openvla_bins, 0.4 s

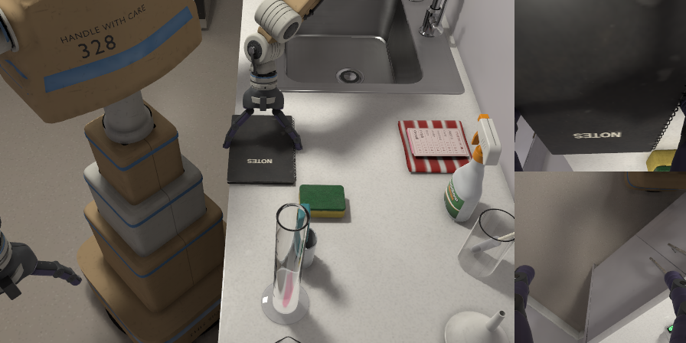R -331 201 741, 0 64 77, 72 -53 44, 126, tips 0 -74 146, 0 74 147. L 13 -60 1199, -1 88 48, 100 2 -2, 126, tips 0 85 140, 0 -85 141. Camera 1805, 0 -64 -77

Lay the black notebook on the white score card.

128 128 128 128 128 128 255 128 128 128 128 128 128 128 126 126 128 128 128 255 128 109 133 128 154 133
